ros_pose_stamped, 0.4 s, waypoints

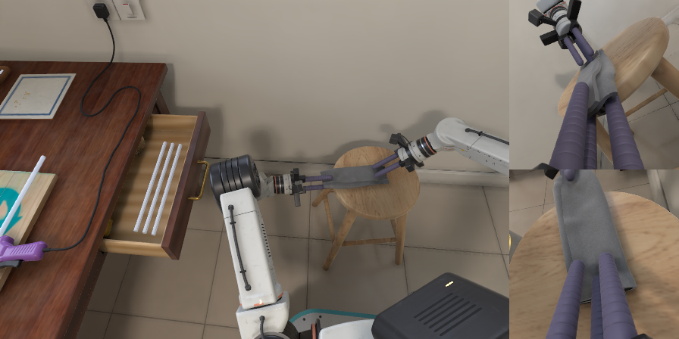R 663 -54 476, -13 70 -70, 79 50 36, 22. L 628 108 457, 18 -98 0, -85 -15 -50, 24. Camera -5 210 1460, 55 13 -83, 12 -99 -8
right_pose: {position: {x: 0.6628, y: -0.0535, z: 0.4761}, orientation: {x: -0.389, y: -0.835, z: -0.317, w: 0.224}}
right_gripper: {position: 0.0218}
left_pose: {position: {x: 0.6278, y: 0.1085, z: 0.4573}, orientation: {x: 0.407, y: -0.580, z: 0.641, w: 0.297}}
left_gripper: {position: 0.0237}

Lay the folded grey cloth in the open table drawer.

right_pose: {position: {x: 0.6626, y: -0.0532, z: 0.4756}, orientation: {x: -0.389, y: -0.835, z: -0.317, w: 0.224}}
right_gripper: {position: 0.0220}
left_pose: {position: {x: 0.6298, y: 0.1069, z: 0.4562}, orientation: {x: 0.408, y: -0.579, z: 0.640, w: 0.297}}
